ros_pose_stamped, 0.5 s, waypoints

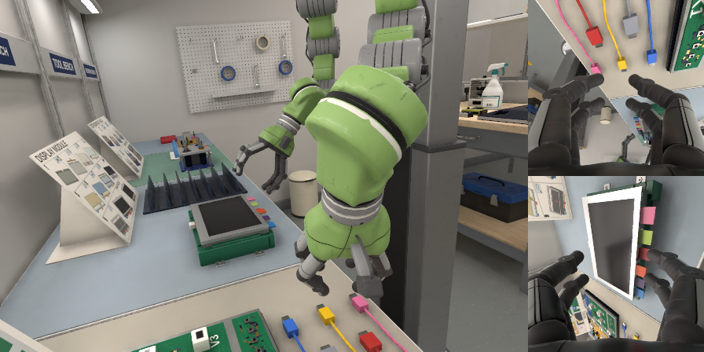R 376 40 120, 66 7 -75, -75 -8 -66, 80, tips 18 -49 146, 18 48 147, -18 48 147, -18 -48 147. L 339 459 99, -9 -44 -90, 98 -21 0, 31, tips 18 23 146, 18 -23 146, -18 -23 146, -18 22 146. Base. Camera 494 805 371, -18 -94 -30, -97 22 -10
right_pose: {position: {x: 0.3764, y: 0.0397, z: 0.1205}, orientation: {x: -0.695, y: 0.626, z: -0.235, w: 0.263}}
right_gripper: {position: 0.0803}
right_thumb: {thumb_x: 0.0184, thumb_y: -0.0487, thumb_z: 0.1465}
right_index: {index_x: 0.0184, index_y: 0.0476, index_z: 0.1469}
right_middle: {middle_x: -0.0184, middle_y: 0.0483, middle_z: 0.1468}
right_ring: {ring_x: -0.0184, ring_y: -0.0480, ring_z: 0.1468}
left_pose: {position: {x: 0.3387, y: 0.4591, z: 0.0991}, orientation: {x: 0.757, y: 0.612, z: -0.177, w: 0.145}}
left_gripper: {position: 0.0307}
left_thumb: {thumb_x: 0.0183, thumb_y: 0.0232, thumb_z: 0.1465}
left_index: {index_x: 0.0184, index_y: -0.0234, index_z: 0.1462}
left_middle: {middle_x: -0.0184, middle_y: -0.0232, middle_z: 0.1461}
left_ring: {ring_x: -0.0184, ring_y: 0.0222, ring_z: 0.1461}
base: {forward: 0.0000, left: 0.0000, turn_left: 0.000}

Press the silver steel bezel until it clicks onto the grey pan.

right_pose: {position: {x: 0.4219, y: 0.0539, z: 0.1160}, orientation: {x: -0.731, y: 0.657, z: -0.123, w: 0.137}}
right_gripper: {position: 0.1214}
right_thumb: {thumb_x: 0.0184, thumb_y: -0.0684, thumb_z: 0.1467}
right_index: {index_x: 0.0184, index_y: 0.0685, index_z: 0.1471}
right_middle: {middle_x: -0.0184, middle_y: 0.0680, middle_z: 0.1470}
right_ring: {ring_x: -0.0184, ring_y: -0.0688, ring_z: 0.1469}
left_pose: {position: {x: 0.3388, y: 0.4590, z: 0.0983}, orientation: {x: 0.757, y: 0.612, z: -0.177, w: 0.145}}
left_index: {index_x: 0.0184, index_y: -0.0232, index_z: 0.1462}
left_middle: {middle_x: -0.0184, middle_y: -0.0233, middle_z: 0.1461}
left_ring: {ring_x: -0.0184, ring_y: 0.0223, ring_z: 0.1460}
base: {forward: 0.0001, left: -0.0002, turn_left: 0.001}
